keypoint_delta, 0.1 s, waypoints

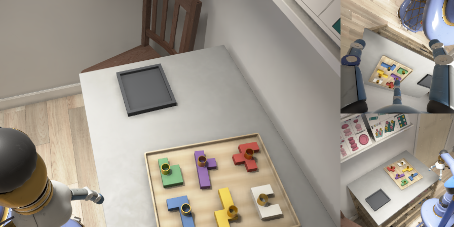R -190 572 179, 0 100 0, -24 0 97, 142, tips 0 -82 147, 71 41 147, -71 41 147. Base. Camera 864, 1 79 61, 100 -1 0

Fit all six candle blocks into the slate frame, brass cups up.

R502500502500501500500501500 B512507500
